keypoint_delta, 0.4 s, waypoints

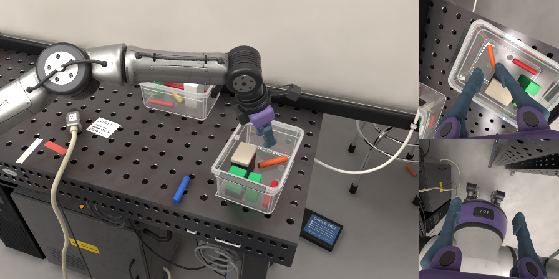R -378 461 151, 0 100 0, -33 0 -95, 100. L 128 580 636, 31 94 17, 32 6 -94, 24. Camera 1540, 0 68 73, 100 0 0

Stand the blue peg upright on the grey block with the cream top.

R500500500 L494480499499500500499500500
